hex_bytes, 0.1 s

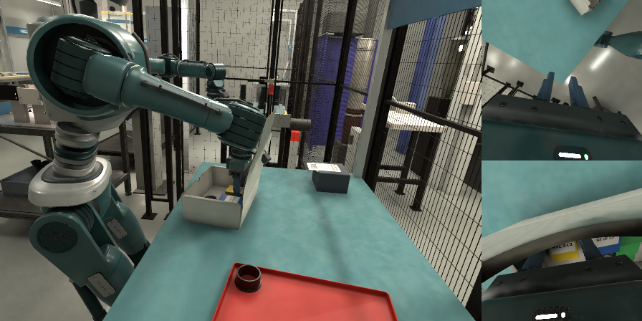R 16 415 867, 0 100 0, -27 0 -96, 61. L -87 260 1091, 1 100 1, -96 1 -27, 30. Base. Camera 442, 2 34 94, 100 -5 0

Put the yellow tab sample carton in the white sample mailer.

7FE7FF7EA800800800653800800800800800800BAF800800800
